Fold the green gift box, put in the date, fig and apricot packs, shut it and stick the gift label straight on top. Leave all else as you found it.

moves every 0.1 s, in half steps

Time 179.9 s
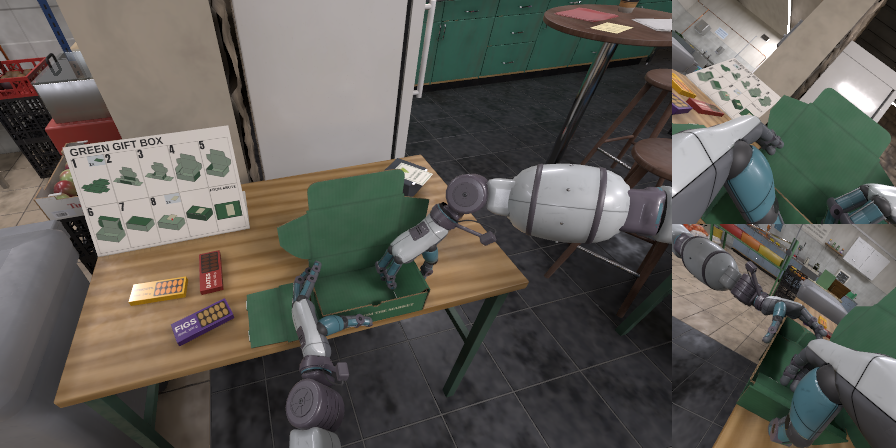C543 R539666384500600500402500479056t522520653i529596655m505596655e657585337 L497661372556512582577528443119t507538637i530371654m507374656e493664200

Rm501499499 Lt501495504m502506501
Lt508496505m498497499
R500502500 Lt506496504m493488495
Lt497496501m489488495
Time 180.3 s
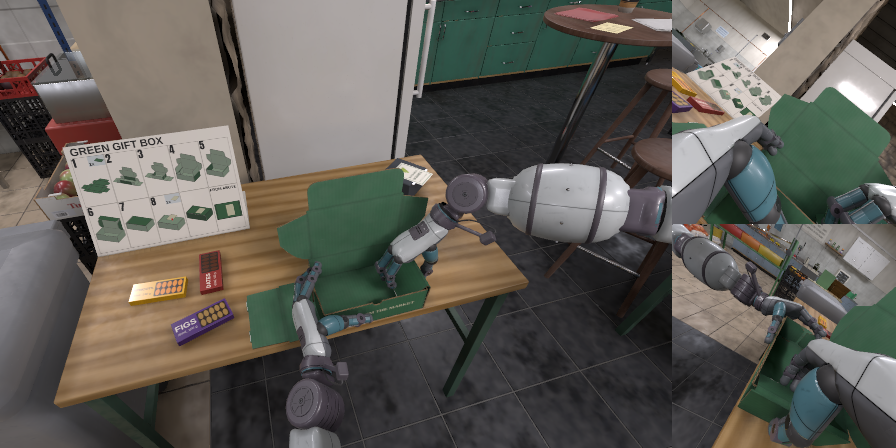C543 R539666384500600500402500479056t522520653i529596655m506596654e657585337 L498661372557512582577527442119t512534642i530371654m509373655e493664200

Lt491499498m488488495
hold
hold
Lt512505499m506512505
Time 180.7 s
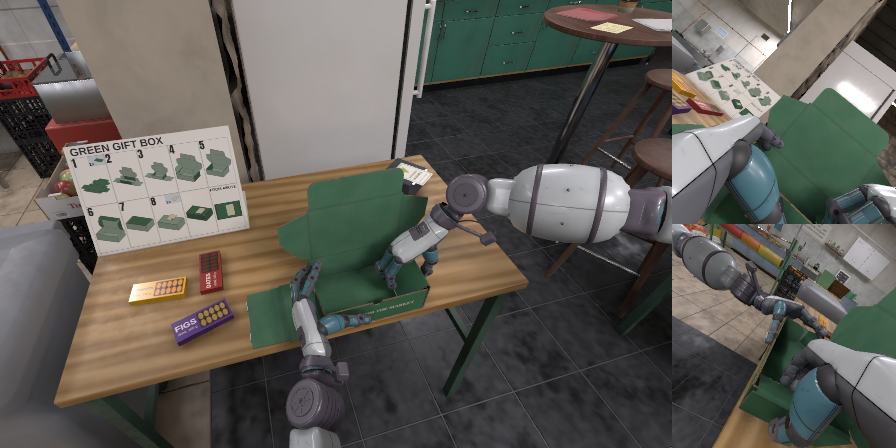C543 R539666384500600500402500479056t522520653i529596655m506596654e657585337 L498660372556512582577528443119t504533640i530371654m501360650e493664200

Lm510511506
Lm511511505
Lm504512504
Rm499500500 Lt500500501m497510503
